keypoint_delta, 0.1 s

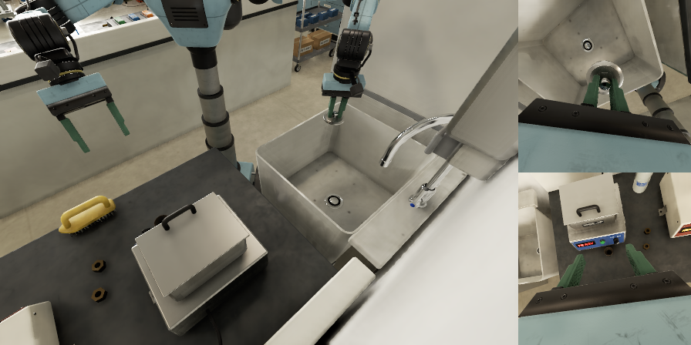R -341 348 399, 35 82 -44, -76 -2 -64, 74. L 233 472 647, 0 100 0, -99 0 12, 19. Camera 1554, -2 76 65, 100 2 0

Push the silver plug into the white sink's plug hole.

R504502498502497496499500499 L539536510520500497483500501
